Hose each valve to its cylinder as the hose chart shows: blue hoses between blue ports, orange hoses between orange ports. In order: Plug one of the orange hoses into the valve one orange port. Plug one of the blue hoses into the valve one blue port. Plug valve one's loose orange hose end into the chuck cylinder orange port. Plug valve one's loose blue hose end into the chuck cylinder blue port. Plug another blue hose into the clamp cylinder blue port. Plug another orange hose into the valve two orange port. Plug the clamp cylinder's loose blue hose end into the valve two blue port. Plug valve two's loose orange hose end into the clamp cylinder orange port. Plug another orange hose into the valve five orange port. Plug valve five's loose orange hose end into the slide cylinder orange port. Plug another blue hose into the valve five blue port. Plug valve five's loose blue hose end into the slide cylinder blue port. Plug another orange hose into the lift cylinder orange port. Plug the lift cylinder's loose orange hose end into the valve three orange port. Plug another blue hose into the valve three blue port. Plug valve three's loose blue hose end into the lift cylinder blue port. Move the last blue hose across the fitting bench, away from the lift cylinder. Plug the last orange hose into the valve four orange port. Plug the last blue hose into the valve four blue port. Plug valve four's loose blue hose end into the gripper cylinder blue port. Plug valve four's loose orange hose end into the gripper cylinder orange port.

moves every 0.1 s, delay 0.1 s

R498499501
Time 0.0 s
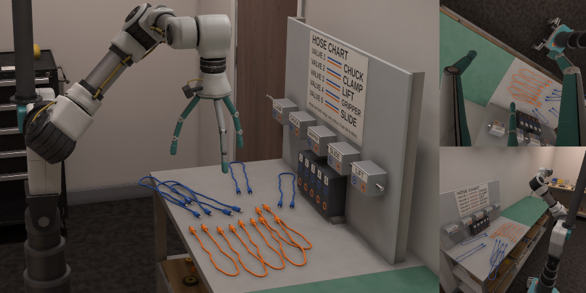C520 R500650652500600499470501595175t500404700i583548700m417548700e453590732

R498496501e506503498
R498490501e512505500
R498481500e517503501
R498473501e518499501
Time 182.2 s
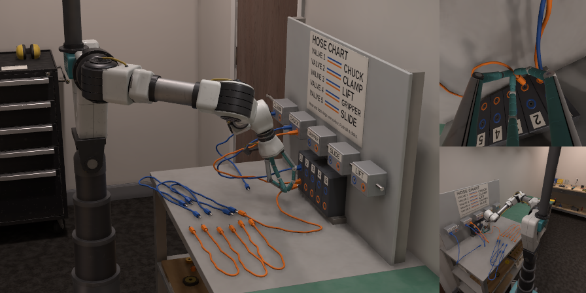C520 R559740809535593510563468571002t500494699i510504697m495503698e512637720

hold
R503499501499504503500
R507499502498507506500
R510498503498510508500
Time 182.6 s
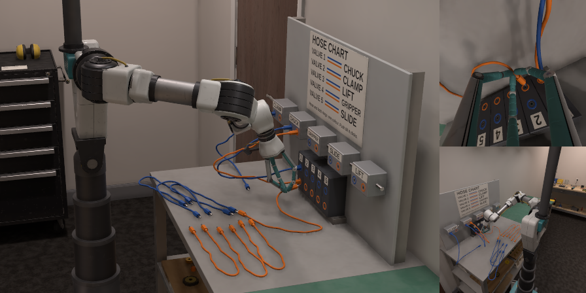C520 R560741809534594509565470570002t500494699i510504697m495503698e512637721

R510498503498510508500
R506498503499507506500
R503498502499504503500
hold
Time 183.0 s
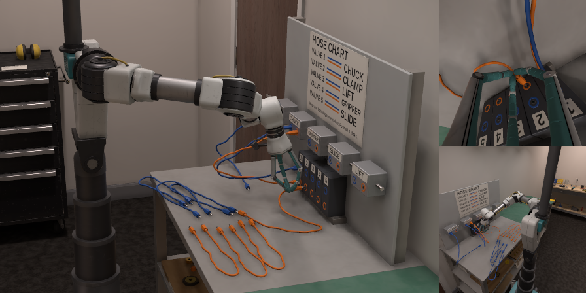C520 R563741810526596504574477563002t500494699i510504697m495503698e513636726

hold
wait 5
R499500501
R500501502
R501501502
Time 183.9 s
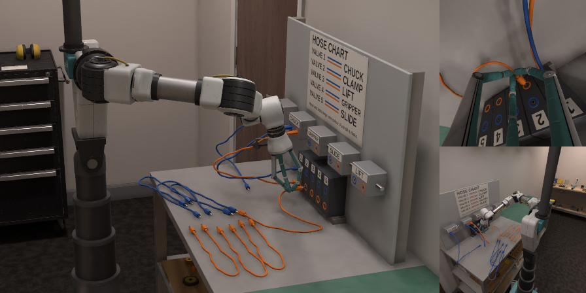C520 R563741810526597504575477563002t500494699i510504697m495503698e513636727

R502501502
R503501501
R503501501
R503499502
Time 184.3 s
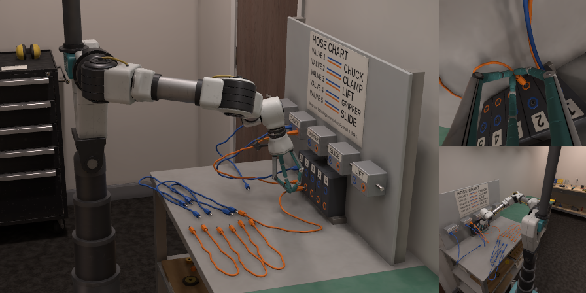C520 R564741810526597504574477563002t500494699i510504697m495503698e514637728

R503497503
R504495504
R505494505
R506494505i484495494
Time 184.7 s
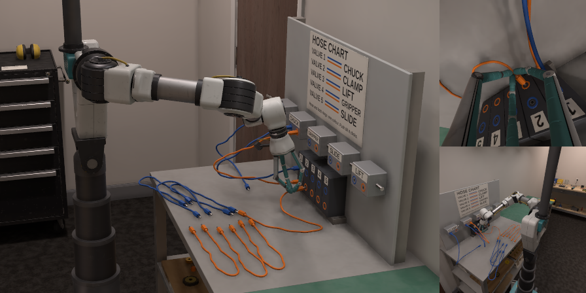C520 R565741811526597504575478563002t500493699i510502697m495502698e514637729

R507495505i484495494
hold
Ri483496493
hold
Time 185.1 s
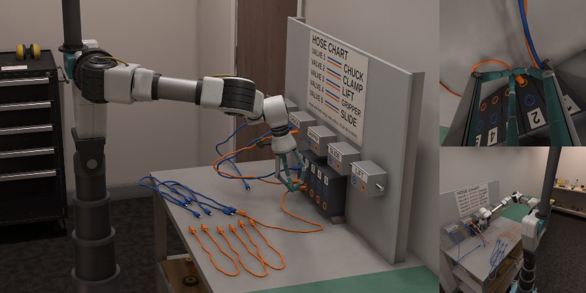C520 R566741812525597504575478563003t500491700i510500697m495501698e514637730

hold
R501498501500498495500t500492500i503509503m490508502e499498495
R499499501500494490500t500489499i506511503m487511502
R495500500500490483500t500490499i506513503m487511502
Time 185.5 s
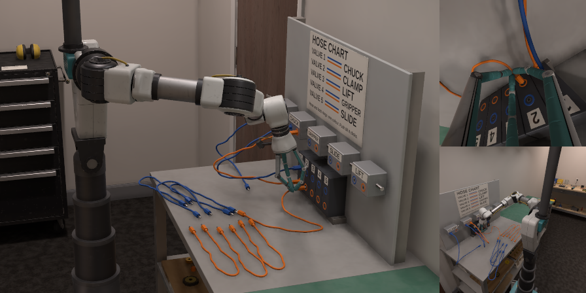C520 R567741812526596504574477563005t500490700i511500697m494502698e514637730

R491503500500486478500t500496500i506509502m494506501
R488504500499484474500t500501501m501499500
R486505500498484473500t500503501i506500502m503497500
R487505500497484472500t500502500i505498501e494523486
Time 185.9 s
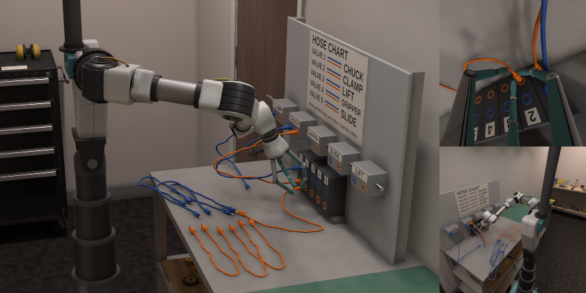C520 R567741811547588509557462573027t500481699i514515700m483511700e513639724

R488505501497484471500i503497500e491533485
R491505500497485470500i502497500e488540485
R492505499496486470500i500497499e485547485
R494505498496487469500i499497499e483548488
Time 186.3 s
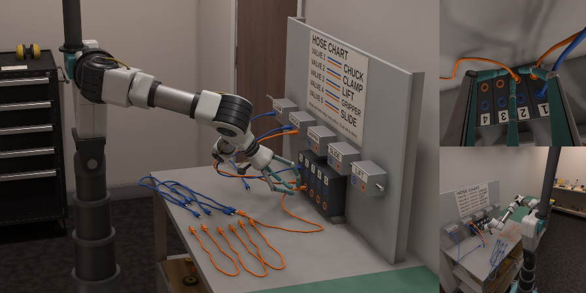C520 R565741812571569517528451582025t500483700i518511701m485509700e510649719

R494506499495488470500i497498499e482547490
R495505499496491474500e483540492
R496503499497493480500e487529496
R498501500498496488500e492516498
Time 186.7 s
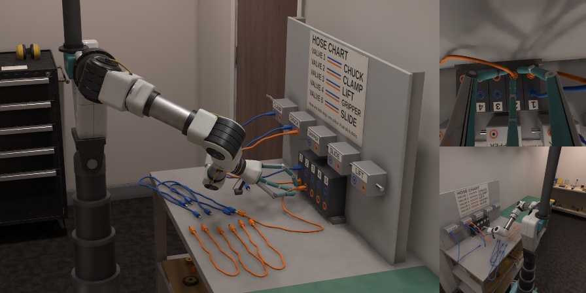C520 R565742812587543525500451587022t500483700i516509700m485509700e504665716

Ri499500500
hold
hold
hold
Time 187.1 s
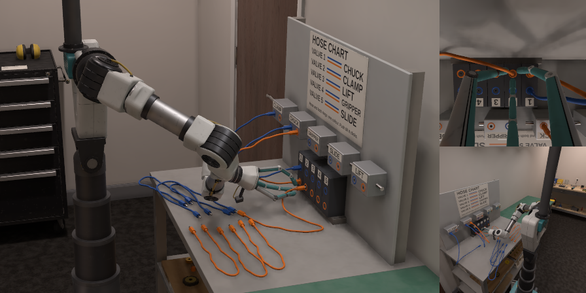C520 R565741812590535527492453588022t500483700i515509700m485509700e503669716

hold
hold
hold
Rt500508501i491495500m509495500
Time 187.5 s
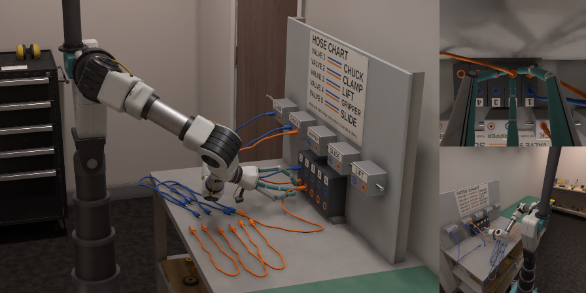C520 R565742812590535527492453588022t500483700i515509700m485509700e502669716

hold
Rt500509500
Rm503498500
Rm505497499
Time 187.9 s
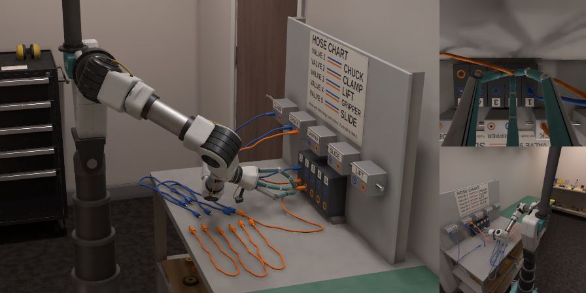C520 R565742812590535527492453588005t500490701i507504700m492505700e502669716

Rm507495498
Rm509493496
Rm510492495
Rm511491495
Rm511491494
Rm512491494
hold
Rm512491494
hold
R502499501
R506498502500500499500m513490494
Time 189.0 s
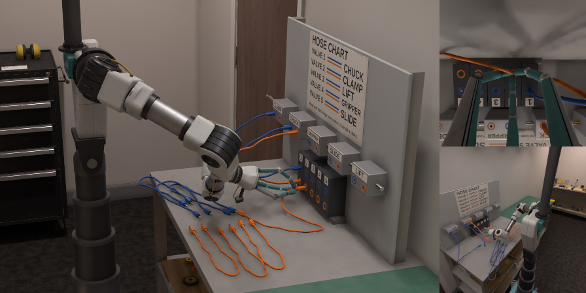C520 R565741812590534527492453588004t500490701i507504700m494504700e503669716

R509497502
R511496503t500505498m510492495
R513496502t500508497i494498498m505494498
R514496502t500511495i492496497m498498502
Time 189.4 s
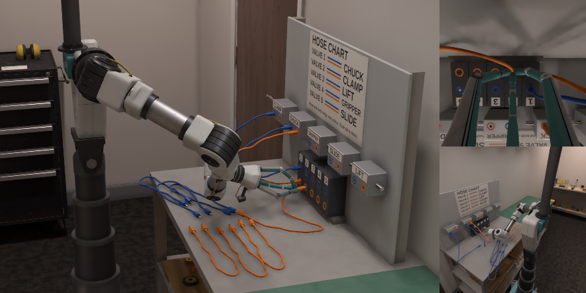C520 R567740813590534527491453588001t500490701i509505700m501499696e503669717

R516495502t500514494i489496496m493501504
R518494502t500516494i487495496m489503505
R518494502t500514495i490496497m485505505
hold
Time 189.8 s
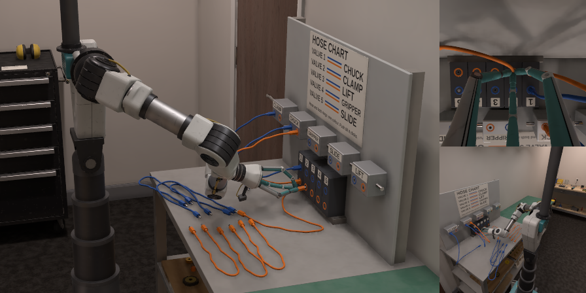C520 R567740812589535528491453588000t500492699i510505700m501500696e503668716

hold
Rt500501501m494502503
Rt500501502m492502504
Rt500503502i493497498m490502504
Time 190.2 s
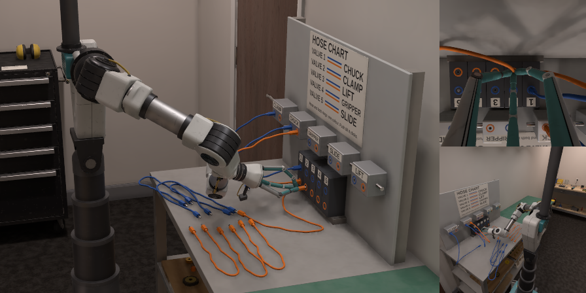C520 R568740813589536528491453588001t500492699i510505699m501501696e503667716

R514496502t500505502m487503505
R512498503t500507500m484504505
R508500503t500507499m482505506e502500504
R506500504
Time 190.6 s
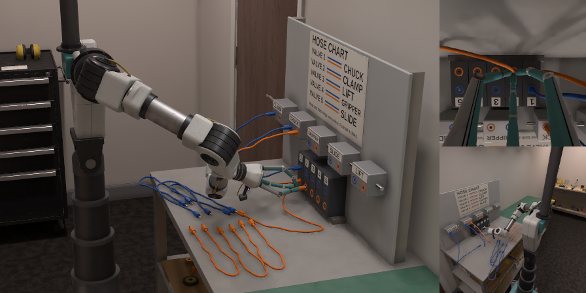C520 R568740812589535527491453588001t500493701i509507699m499502697e503667716

R506500504
R508498505t500500498m494501504
R512495505t500497498i494496498m493500504
R514493506t500496498m492500504
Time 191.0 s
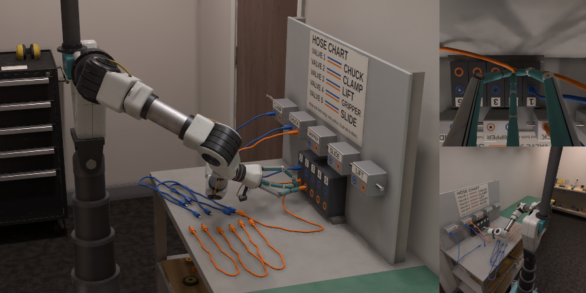C520 R568740813590534527491453588000t500492700i509506699m499501696e503668717

R516493504t500501498m489502505
R516494503t500506498i493499499m487506505
Rt500510499m486510506
hold
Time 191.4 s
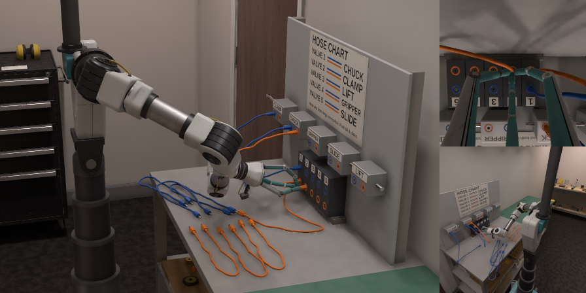C520 R569739814589535528491453588002t500489699i509504698m500498696e504667717

Rt500505500i495498499m493506504
Rt500506500m492507505
R511496503t500508500m490507505
R507499501t500509499m488508505
R502502501t500509499m486509506
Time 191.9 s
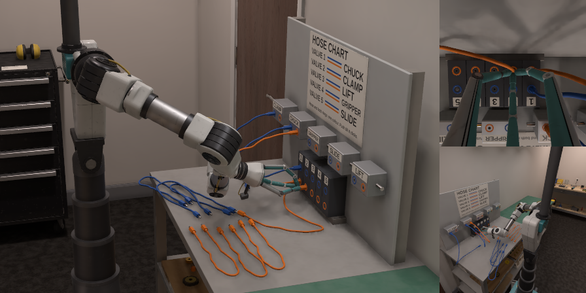C520 R569739813589535527492453588000t500492700i509506699m500501696e504667717

R497504500t500509497i495496499m484507505
R493506500
R493505501
Rt500496499i496495499m496496503e500500501
